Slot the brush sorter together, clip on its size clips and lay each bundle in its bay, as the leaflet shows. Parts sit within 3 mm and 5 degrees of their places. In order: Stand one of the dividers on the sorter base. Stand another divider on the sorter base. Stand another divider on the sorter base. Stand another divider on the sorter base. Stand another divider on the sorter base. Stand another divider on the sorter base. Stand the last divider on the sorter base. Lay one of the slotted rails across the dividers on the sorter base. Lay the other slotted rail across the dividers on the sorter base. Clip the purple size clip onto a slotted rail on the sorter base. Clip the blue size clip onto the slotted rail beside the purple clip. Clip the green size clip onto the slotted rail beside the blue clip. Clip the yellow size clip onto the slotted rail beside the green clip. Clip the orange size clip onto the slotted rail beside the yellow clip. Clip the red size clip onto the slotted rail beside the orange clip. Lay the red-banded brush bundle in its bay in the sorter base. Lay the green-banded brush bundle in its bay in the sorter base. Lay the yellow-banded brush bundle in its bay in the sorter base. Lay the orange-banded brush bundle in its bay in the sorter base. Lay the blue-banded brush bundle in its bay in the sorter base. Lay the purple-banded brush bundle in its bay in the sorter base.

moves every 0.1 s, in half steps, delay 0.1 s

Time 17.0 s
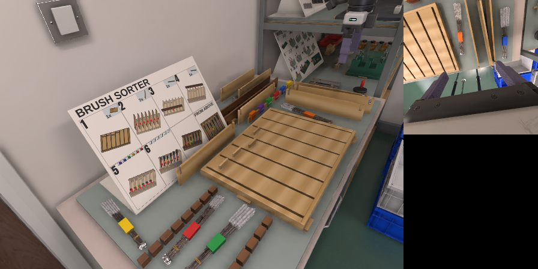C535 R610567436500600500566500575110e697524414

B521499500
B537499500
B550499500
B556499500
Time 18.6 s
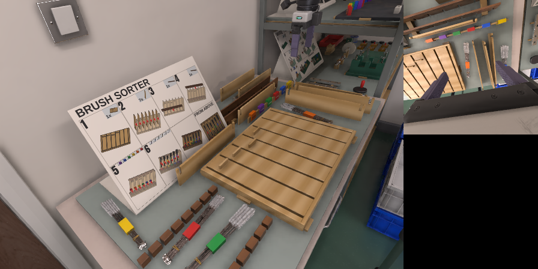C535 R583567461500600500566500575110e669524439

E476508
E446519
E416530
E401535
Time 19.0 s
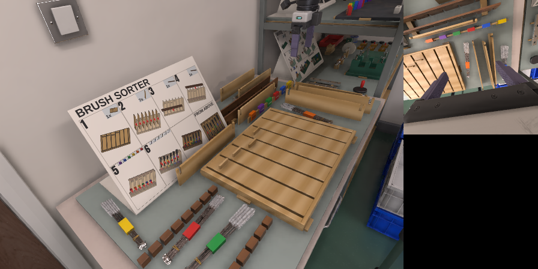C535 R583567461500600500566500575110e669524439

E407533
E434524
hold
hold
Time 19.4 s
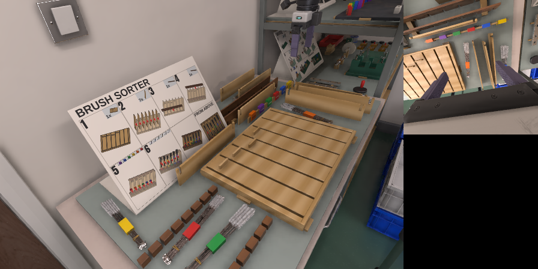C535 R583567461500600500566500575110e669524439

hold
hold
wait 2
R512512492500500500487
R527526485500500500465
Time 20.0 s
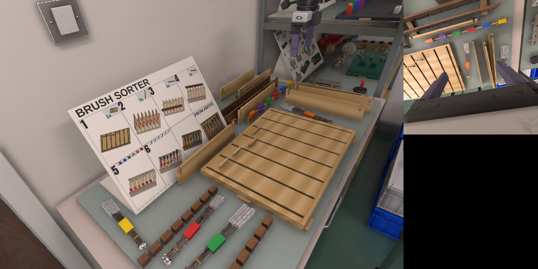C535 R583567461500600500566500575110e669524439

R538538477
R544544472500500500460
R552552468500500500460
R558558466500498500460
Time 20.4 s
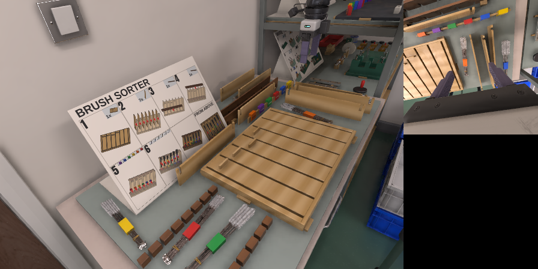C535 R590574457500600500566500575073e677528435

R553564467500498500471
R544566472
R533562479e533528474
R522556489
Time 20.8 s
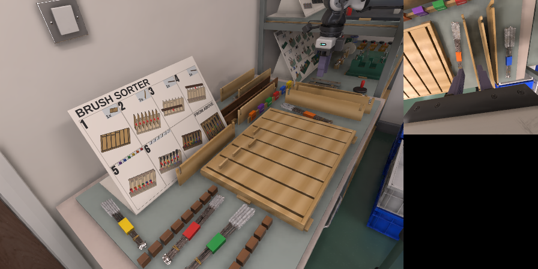C535 R602589449500600501565500576030e690538427

R512544495
R505532496
R502518499
hold
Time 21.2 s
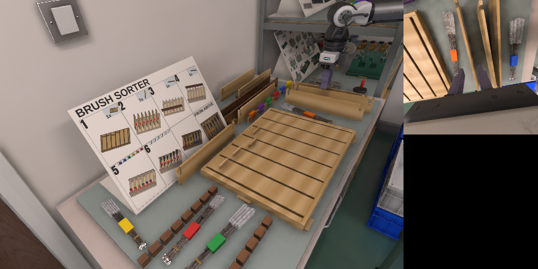C535 R604598448500600500565500576030e692541426

hold
hold
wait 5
R500518500
R503538500497500500500
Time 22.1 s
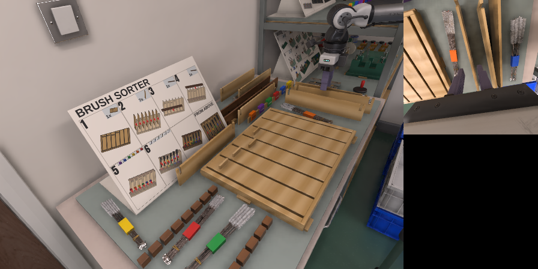C535 R604598448500600500565500576030e692541426

R502550499
R502552499
R502546499
R500534500
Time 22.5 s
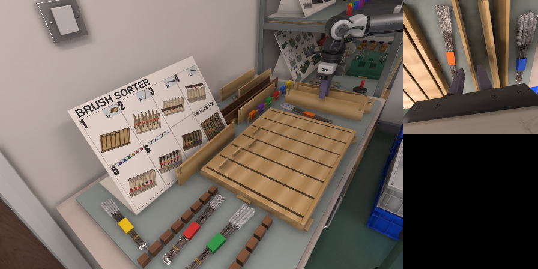C535 R604608448500600499565501576030e692546426

R499518498
hold
hold
R500500500500500500470
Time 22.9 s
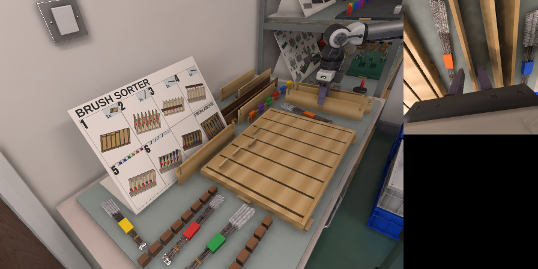C535 R604612448500600499565501576030e692548427

hold
hold
hold
hold
hold
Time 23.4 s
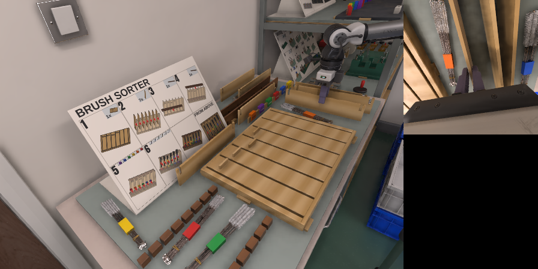C535 R604612448500600499565501576006e692548427

hold
hold
R501482502
R501460502
R499442498
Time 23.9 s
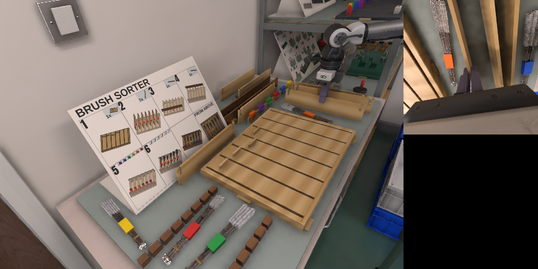C535 R604611448500600499565501576005e692547427

R493434492
R479432476
R462438459
R446460441
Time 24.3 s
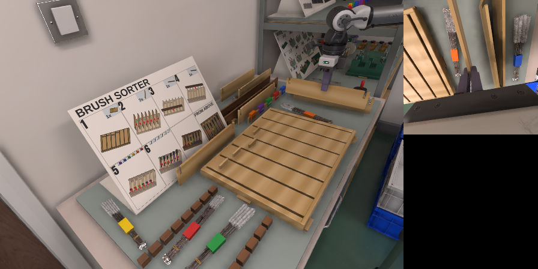C535 R603598446500600499565501576005e691540427

R434484428500500500500
R430498420
R431500422
R431500422
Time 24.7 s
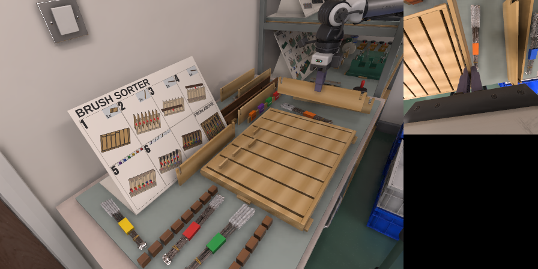C535 R590593431500600500565500576005e680534435

R433500423
R433500423500500500500e398464541
R433500423
R433500423e383490536
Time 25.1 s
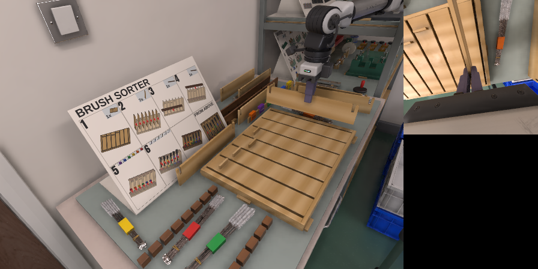C535 R575593415501600500566499576005e660527445

R433502423e376512534
R431500425
R430500423e369492508
R430500423e365516504
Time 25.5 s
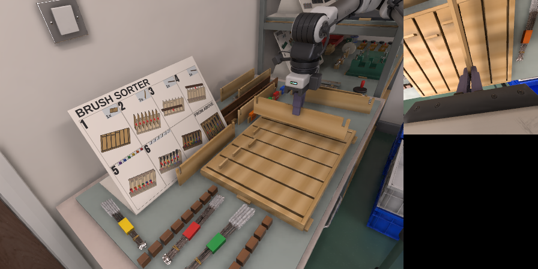C535 R561593399501600500566499575005e633526451

R430500423500500500500
R431500422
R431498422
R431498422
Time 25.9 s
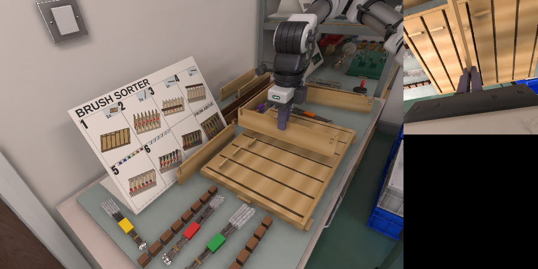C535 R546593382501600500566499575005e605526449

R431500425
R433500426
R437502428
R445514437
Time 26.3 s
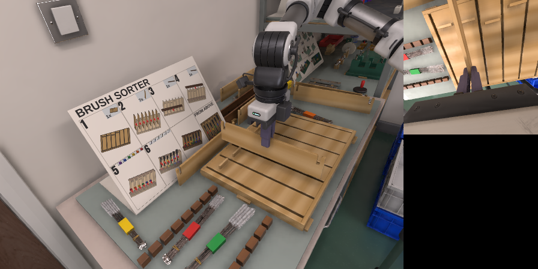C535 R531593365501600500566499575005e582524439

R455528449
R471540467
R484542482
R495536494
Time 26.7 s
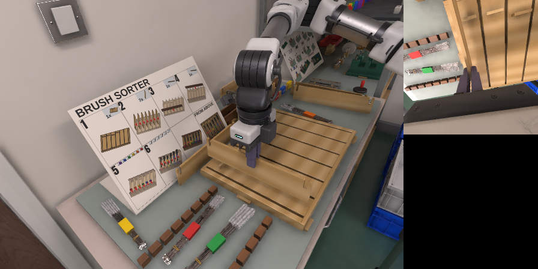C535 R522598354501600501566499575005e568527430

R499526498
hold
R500504500
hold
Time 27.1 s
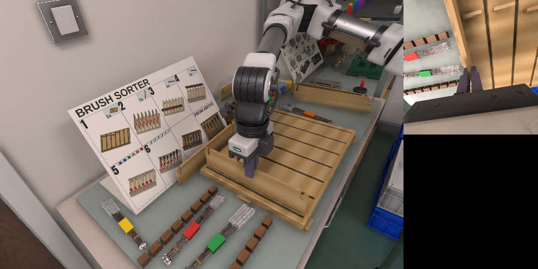C535 R521604353501600500566499575005e566530430

hold
R499500498500502500500
R497504497
R496506495
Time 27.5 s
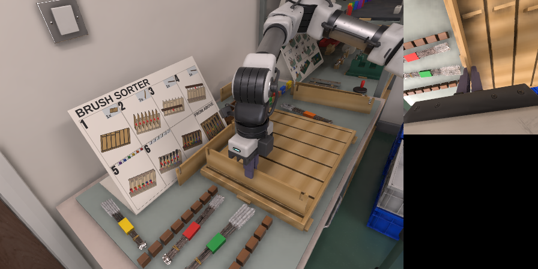C535 R521605353501600500566499575005e566530429

R498504494
hold
hold
R500500500
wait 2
R500500500501500502500
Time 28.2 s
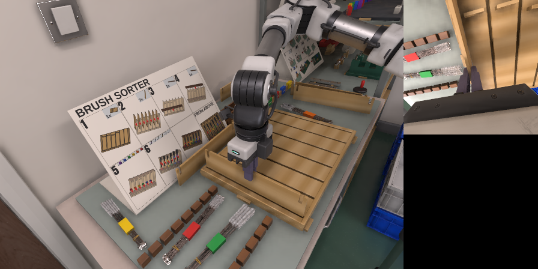C535 R520605352501600500566499575005e565530429

R500502500501498504500
R500502500501498504500
R502502499503500503500
R502502499
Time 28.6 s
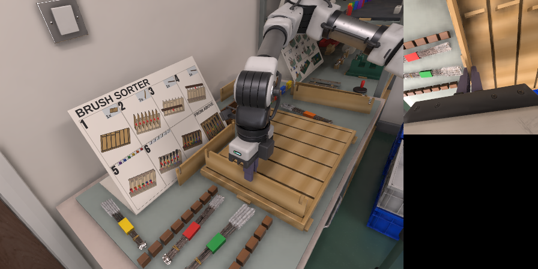C535 R520606352498600501566500575005e565530429

R502502499
R502502499
R503500497
R503502497499500498500
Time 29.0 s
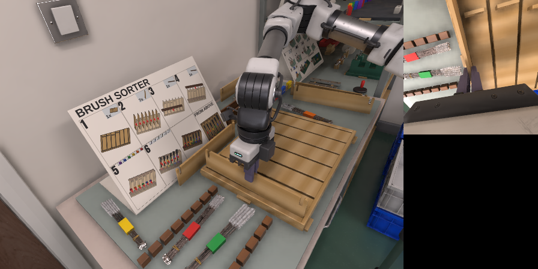C535 R521606352498600502566500575005e565530428

hold
R502504499497500497500
R503506497497500497500
R503506497497500497500
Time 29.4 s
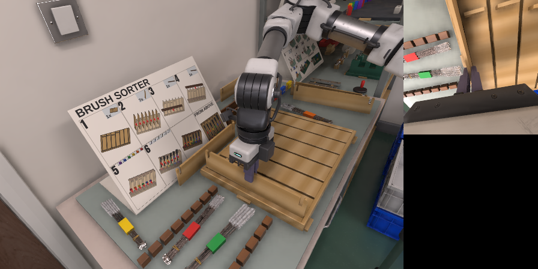C535 R520607352499600501566500575005e565530429

R503506497
hold
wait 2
R503504497499500498500
R505508496
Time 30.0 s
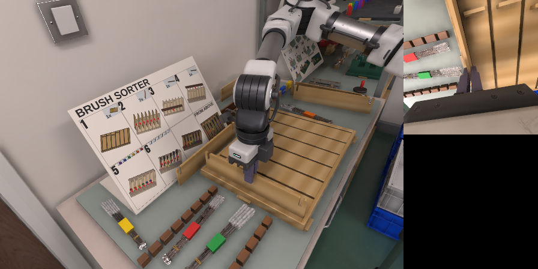C535 R520607352500600501566500575005e565531429

R505510496
R505508496
R505508496497500497500
R505510496
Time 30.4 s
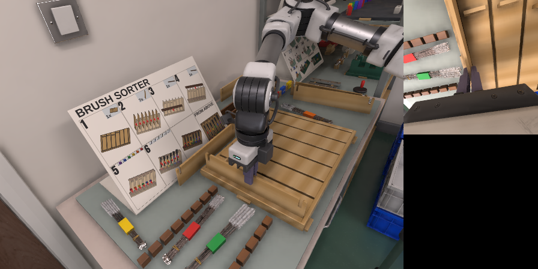C535 R520609352500600500566500575005e565532429

R505508496
R505506496
R506508495
R506510495
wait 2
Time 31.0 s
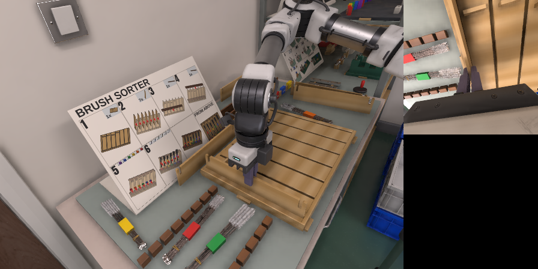C535 R520610352500600500566500575005e564533429

R507508496499500498509
R507506496
R506504495
R503500497
R502496499500500500509
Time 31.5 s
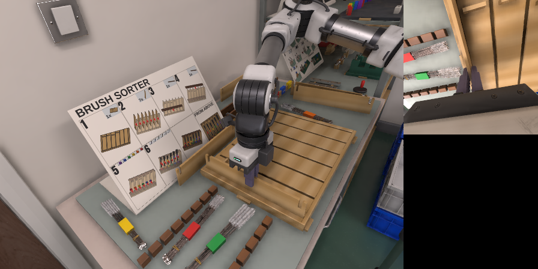C535 R521610352501600499566500575006e565533429

hold
R502494499
R500494500
R500494500
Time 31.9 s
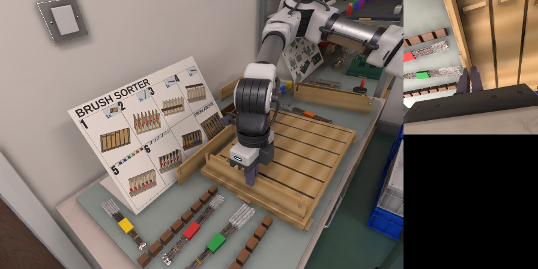C535 R521609351500600499566500575006e565532429

hold
R500498500
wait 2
R500502500
R500506500
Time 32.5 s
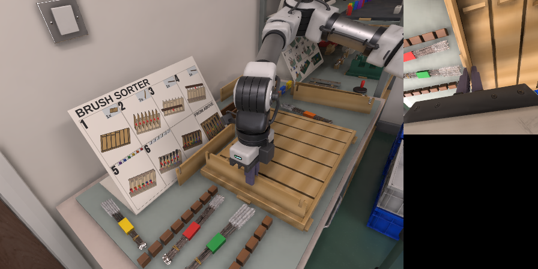C535 R521608352500600499566500575006e565532429

R500508500
R500506500
R500506500
hold
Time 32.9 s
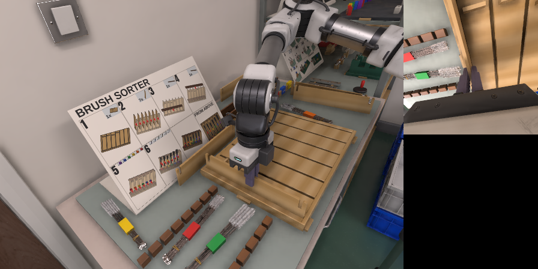C535 R521610352500600499566500575006e565533429

hold
R500502500500500500490
hold
hold
hold
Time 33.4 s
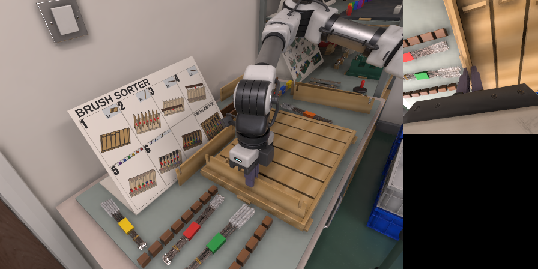C535 R521610352500600499566500575006e564533429

R500504500
R500506500
R500508500
R500510500
R500512500
R500514500
R500516500
R500518500
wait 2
R501512502499500498509
R501508502
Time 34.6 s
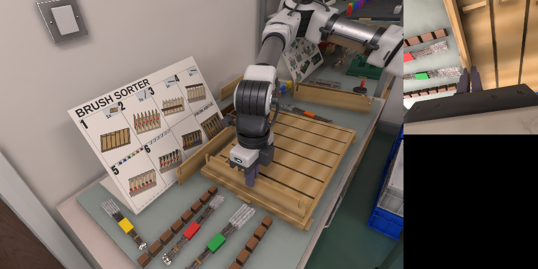C535 R521610352500600500566500575005e564533429

R500504500
R500502500
R500498500
R500496500500500500500
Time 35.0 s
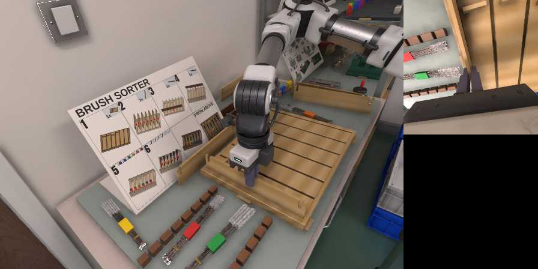C535 R521610352501600499566500575006e564533429

R500496500
R500496500
R500494500
hold
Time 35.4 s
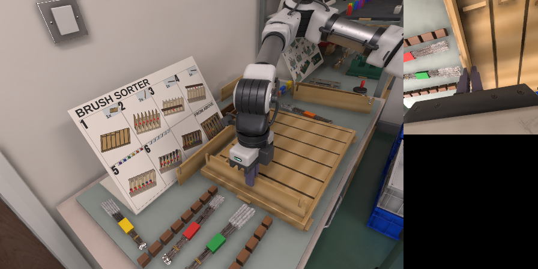C535 R521609352501600499566500575006e565533429

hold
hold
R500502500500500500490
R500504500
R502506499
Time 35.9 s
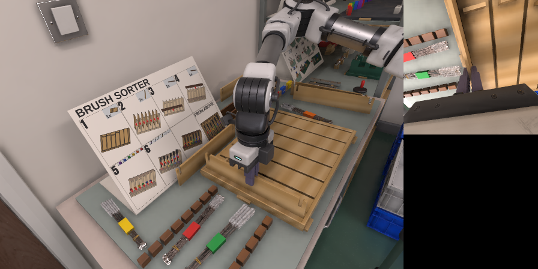C535 R521609352501600499566500575006e565533429

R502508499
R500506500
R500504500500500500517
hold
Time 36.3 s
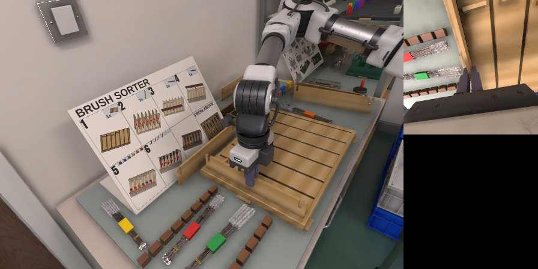C535 R521610352500600499566500575005e564533429

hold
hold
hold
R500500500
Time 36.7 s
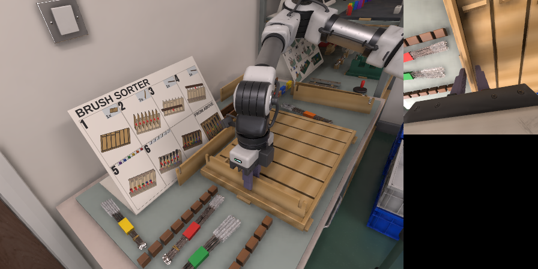C535 R521611352501600499566500575022e564533429

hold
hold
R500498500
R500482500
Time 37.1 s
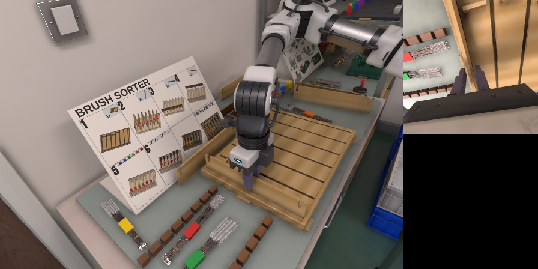C535 R521611352500600499566500575022e564533429

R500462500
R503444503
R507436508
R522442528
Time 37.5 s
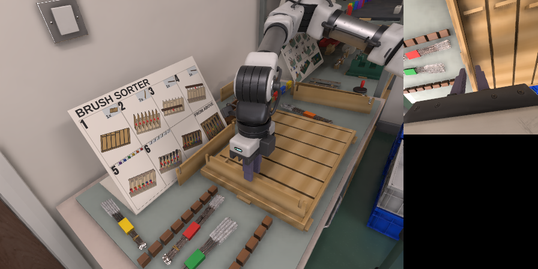C535 R521602352500600499566500575022e566530429

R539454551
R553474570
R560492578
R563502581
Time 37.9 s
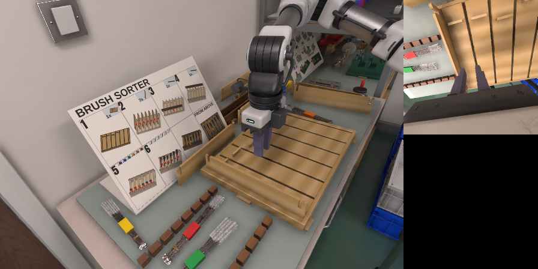C535 R530593364500600499566501575022e578525437

R563502581
R564500582
R564498582502500499503
R563498584
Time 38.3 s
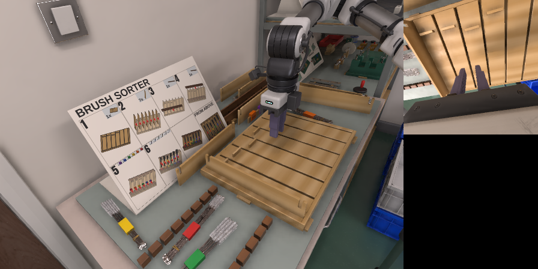C535 R544593381500600499566501575022e600527448

R561500582502500499497
R563502581
R561502582500500500492
R560500580
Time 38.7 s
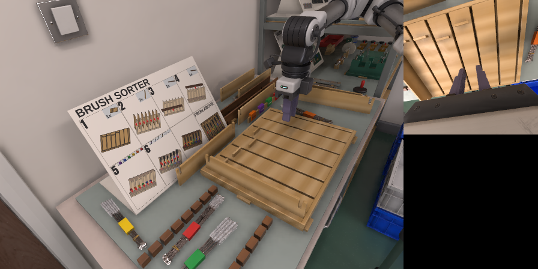C535 R559593401500600499566501575017e633532453

R561500579
R563500578502500499500
R563498581
R563498581
